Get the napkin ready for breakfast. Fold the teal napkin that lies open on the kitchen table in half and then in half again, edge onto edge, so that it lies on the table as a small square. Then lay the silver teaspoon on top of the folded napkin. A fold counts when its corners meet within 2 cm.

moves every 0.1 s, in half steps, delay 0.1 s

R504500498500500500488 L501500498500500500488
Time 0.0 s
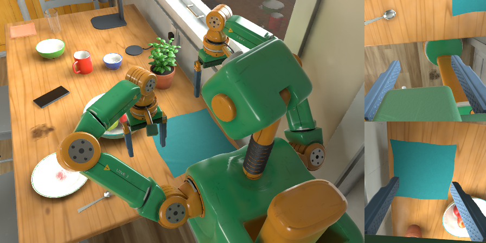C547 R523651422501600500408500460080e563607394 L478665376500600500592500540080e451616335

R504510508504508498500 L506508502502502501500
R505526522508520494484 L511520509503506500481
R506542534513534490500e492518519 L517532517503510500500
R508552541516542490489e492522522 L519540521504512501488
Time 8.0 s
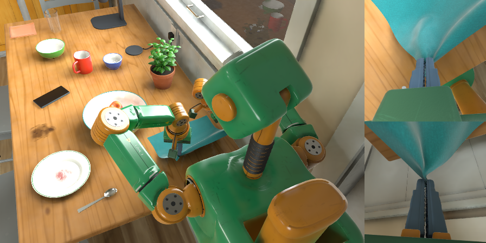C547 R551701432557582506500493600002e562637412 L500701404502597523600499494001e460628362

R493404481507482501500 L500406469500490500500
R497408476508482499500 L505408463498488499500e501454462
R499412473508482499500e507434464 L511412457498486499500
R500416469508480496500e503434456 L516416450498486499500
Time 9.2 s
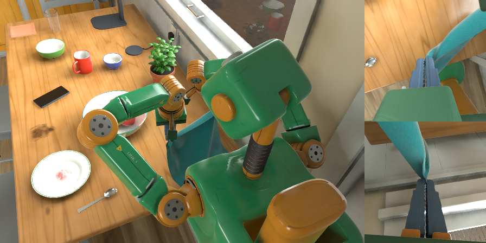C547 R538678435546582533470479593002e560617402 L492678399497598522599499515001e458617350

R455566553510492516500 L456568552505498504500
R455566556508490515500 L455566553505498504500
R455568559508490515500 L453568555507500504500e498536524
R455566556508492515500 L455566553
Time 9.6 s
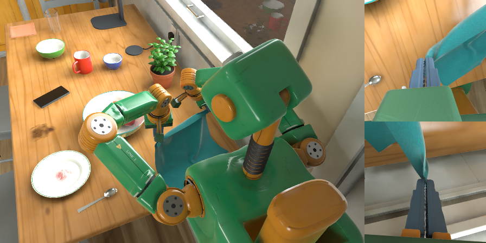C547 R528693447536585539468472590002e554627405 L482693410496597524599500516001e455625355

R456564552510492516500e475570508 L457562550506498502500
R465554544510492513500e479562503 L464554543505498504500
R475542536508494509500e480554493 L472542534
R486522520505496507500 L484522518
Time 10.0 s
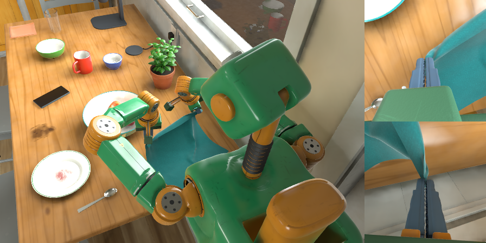C547 R519705457527585544467465588002e548641406 L474705420495597525599501517001e456633360

R496508505 L496506505504500501500
L501500498
hold
hold
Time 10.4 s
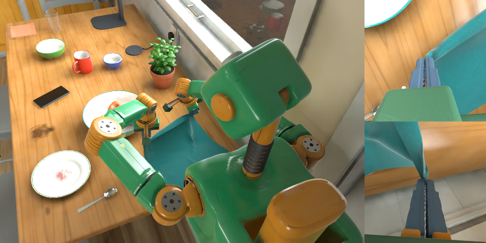C547 R518707459524585546466463587002e546644406 L472707422494596527599501517001e456635361

hold
R504500498 L504500498
R507500498 L504498498
L504498498
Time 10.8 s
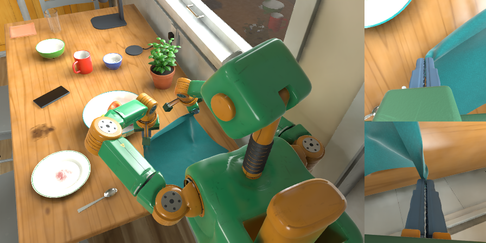C547 R518708459524586546466463587002e546645406 L473707422494596527599501517001e456635361

hold
hold
hold
R522506477494504492500 L521506476497498500500
R542514457487508484500 L542514454
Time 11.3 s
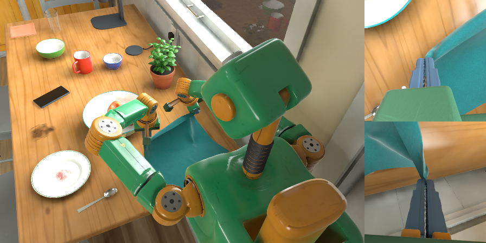C547 R518708459524585546466463587002e547644406 L473707422494596527599501517001e456635361

R555520444483512480500 L555520442496498499500
R560524438481514479500 L559522437
R559526440481514476500 L559526437494500498500
R559530440481514476500 L557532436494500498500
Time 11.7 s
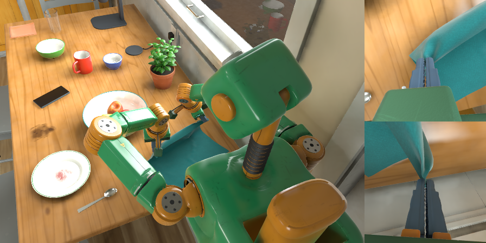C547 R527711449538586535469476592002e549644407 L483711412494597525598501519001e456634361

R555536442481514479500 L556538437494498498500
R554542443484512481500 L555542442495498496500
R550548451486510483500 L548548446495500496500e519522524
R542552457488508487500 L543554453494500498500
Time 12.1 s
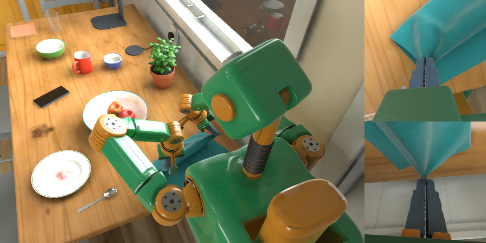C547 R538719438553582521475492596002e550648408 L494718399495597523598501520001e458636364

R529550469491506492500 L530552465
R516542485495504496500 L517544480
R508530494 L506532490
R503520497 L502520494
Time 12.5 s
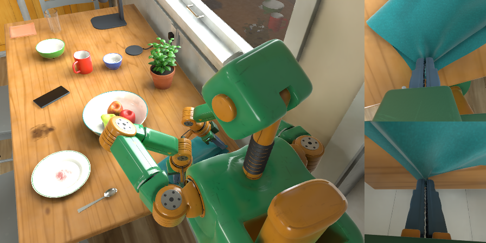C547 R545729432560579513479500598002e550656408 L500729393496598521598500520001e462643369

L501510496
R501504498502500501511 L500504497500500500511
R504504498 L500504497
R504504498500500500509 L500504497500500500509
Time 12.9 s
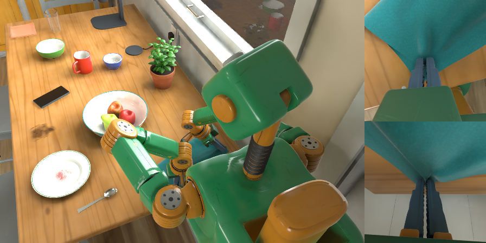C547 R545731431560579513479500598012e549657407 L500731392496598521598500520012e462644369

R505504497 L498504496
R505504494499500502507 L497504497500500500507
R505504494 L495504496
R504504495
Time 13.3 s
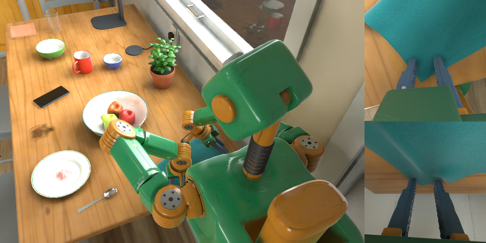C547 R545731431560579513479500598027e550657407 L500731392496598521598500520027e462644369

R503500497 L498500496
R503494497 L500494497
R503482497 L500482500
R503468497 L501468498
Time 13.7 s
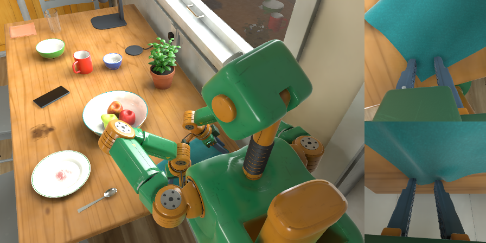C547 R546731431560579513479500598028e551656408 L499731391496598521598500520027e461644368

R503450497 L503452497
R503442497e515470510 L503444497
R503460497e509484508 L501462498
Re499498502 L500486500
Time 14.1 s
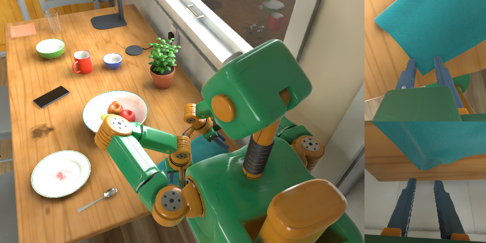C547 R546722430560579513479500598028e553649410 L499721391496598521598500520027e460637366

hold
hold
hold
hold
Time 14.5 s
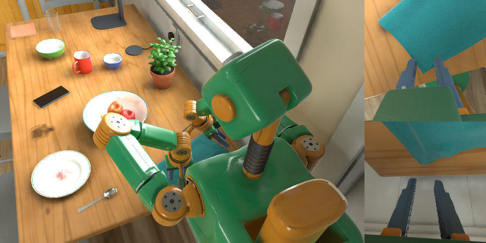C547 R546720430560579513479500598028e554649410 L499720391496598521598500520027e460636365

R500498497
hold
L500500497
hold
hold
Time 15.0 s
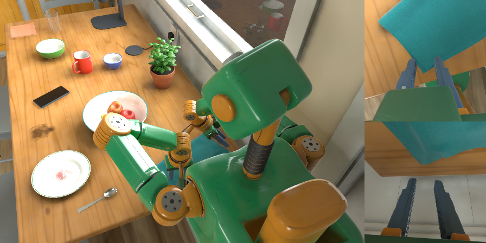C547 R546720430560579513479500598028e554649410 L499720391496598521598500520027e460636365

hold
R476496498495496512500 L501500498500502500500
R447492494489490525500 L501500498500506500500
R425490489483488535500 L501500496500510500500
R414490484481486541503 L501500496500512500500
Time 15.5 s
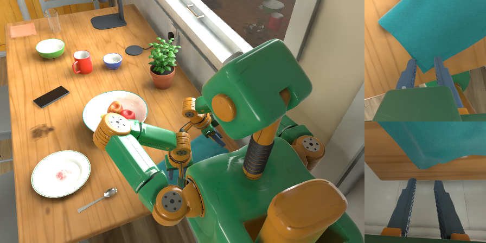C547 R540719430553584512476502597028e554647410 L499720391496598521598500518027e460636365

R406492481480484546500 L501500496500512500500
R404494477480484546500 L501500496500512500500
R404496474478484547500 L502500494500512500500
R405496469478486547500 L502500494500512500500
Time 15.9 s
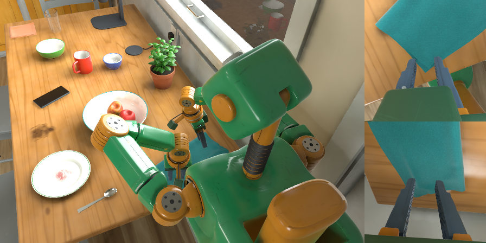C547 R521717426524597502464507593031e554646410 L499720391498598521600500509027e459636364

R405498467478486547500 L501500496500512500500
R406500462480484548500 L501502496500512500500
R409504459480484548500 L501502493500512500500
R412508459480484548500 L501504493499512502500
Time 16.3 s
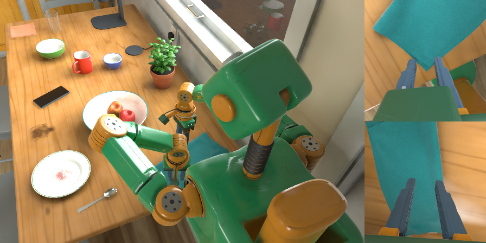C547 R501717419492599487452508587031e553649410 L499720390500598521600500500027e458636363

R418514457480486546500 L502506494499512502500
R427518456481488541500 L501508496500510500500
R443520462484490534500 L501510496500508500500
R461518469489492528500 L501508496500506500500
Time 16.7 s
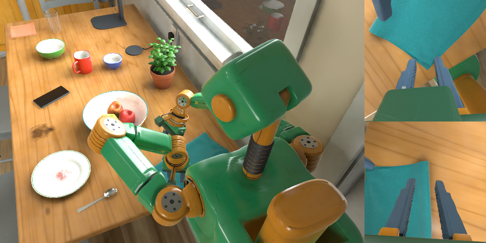C547 R483719411465589470441504581031e551658408 L499721389502598521600500492027e457636363

R480512480494496516500 L503504497500504500500
hold
hold
hold
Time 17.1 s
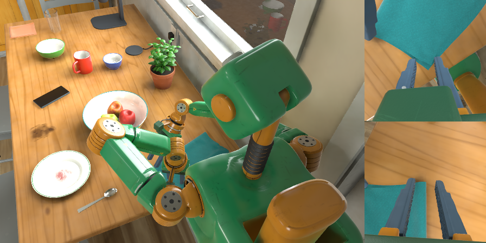C547 R477722407455582464438500578031e549662406 L499722389503598521599500489027e457637363

R500522497 L502522501500500500504
R498542496 L503542503
R500544494 L503544503
R503534497 L503532500
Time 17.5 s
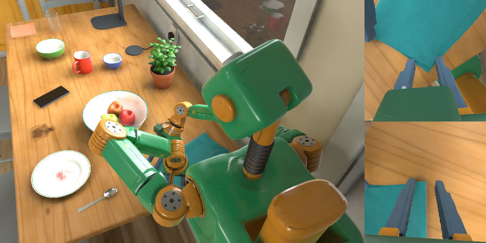C547 R477727406455582464438500578031e547665404 L499727389503598520599500489031e457640364

R504522498 L504520498e500524503
R503512497 L503512497e494520498
L501506498e497514497
hold
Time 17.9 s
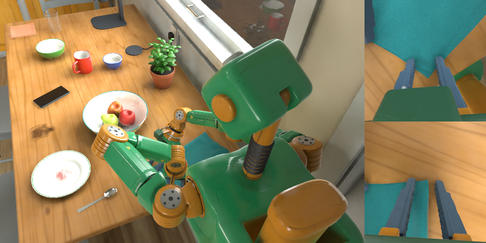C547 R477731406455582464438500578030e544667400 L499731389503598521599500489031e457645365

hold
hold
R504506498501500498491 L500506500500500500490
R504504498501500498482 L500506500500500500490
R504504498 L500506500499500502490
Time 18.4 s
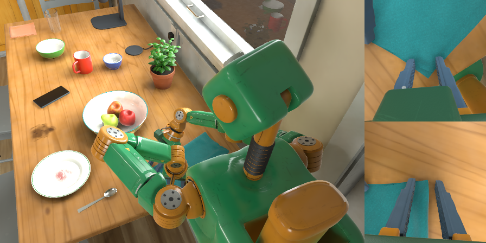C547 R477731406455582464438501578023e544667400 L499731389503598521599500489027e457646365

R503504497502500501494 L500506500499500502490
R504504495 L501506498500500500491
R504504495 L500506497500500500494
R504506495
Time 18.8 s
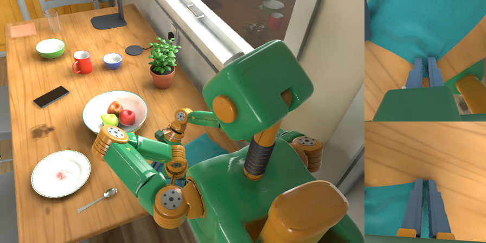C547 R478731405455582464438500578007e547667402 L499731390502598521599500489008e457646365

R504504495 L500506497500500500495
L500504497
R503504497
hold
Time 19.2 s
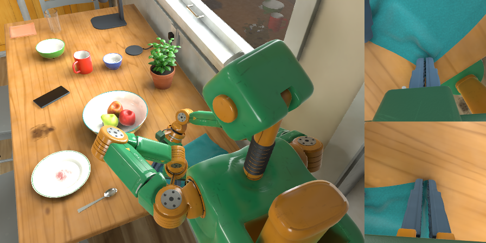C547 R478731405455582464438500578007e548668403 L499731390502598521599500488001e457646365

hold
R504494498 L501496498497500500500
R507484501 L501484498494500500500
R509464505498498499500 L504464501493500499500
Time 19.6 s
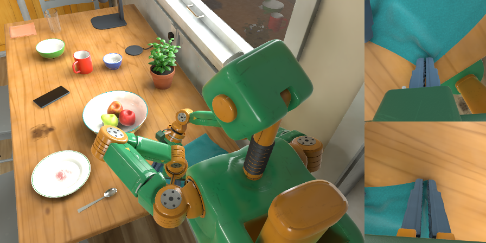C547 R478731405455582464438500578007e549667404 L499731389502598521599500488001e457645365

R510450506 L507452501493500499500
R510464503498498499500 L507466498
R507486498 L504486498
hold
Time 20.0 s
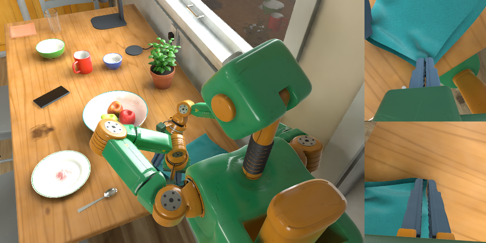C547 R480723406456582463437501578007e551663407 L500723390503599516599499488001e457639364

hold
hold
hold
R504474501 L501476498497500500500
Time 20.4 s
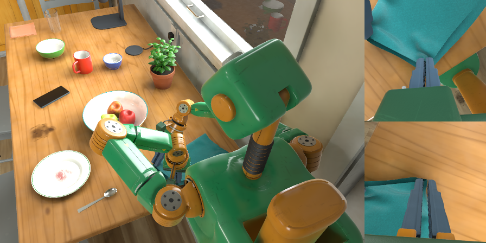C547 R479723406456582463437502578007e551663407 L500723390503599516599499488001e457639364

R507446504500498500500 L501448498494500500500
R506424502 L500426500496498499500
R502414501 L497416500
R496408499500500503500 L494408498500498500500
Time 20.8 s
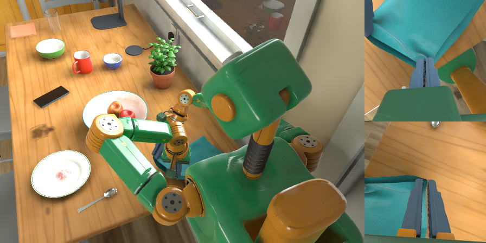C547 R480711407457582463436501577007e553658409 L500711390503599514599498489001e457633361

R491404495 L491406495501498498500
R488404492502500504500 L488406492504498498500
R483406489502502507500 L484408491506496500500e490462450
R480408483502502510495 L479408488508496499500
